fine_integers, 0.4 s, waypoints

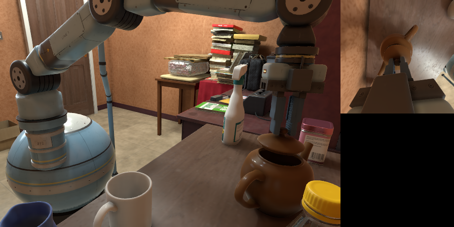R 765 657 177, 8 -4 -100, -34 -94 1, 18. Camera 1104 361 329, -93 19 -31, 19 98 2
76530,65722,17705,30706,-5418,1314,1829

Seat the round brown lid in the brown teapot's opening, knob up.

76755,66105,15428,30723,-5420,1326,0
